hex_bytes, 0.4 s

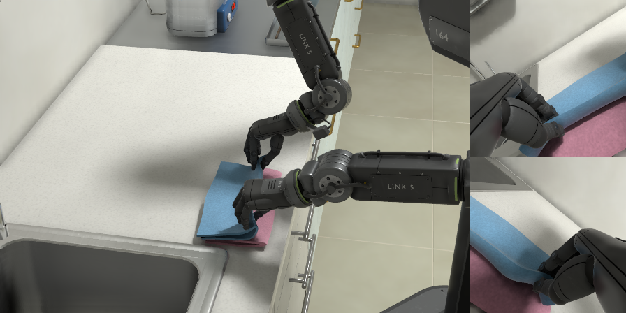R 22 845 1279, -29 95 -9, -95 -28 11, 0, tips 13 30 104, 19 42 106, 4 41 106, -10 38 102, -23 40 92. L 4 843 1114, -32 92 24, 93 35 -10, 1, tips 15 -28 105, 18 -42 106, 6 -42 104, -10 -40 101, -23 -40 92. Camera 886, -1 54 84, 100 2 0

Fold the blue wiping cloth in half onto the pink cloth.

7FD7F180B7F67ED810FFF8008008008008008008008008008008008008008008007FB813806800800800FFF800800800800800800800800800800800800800800800
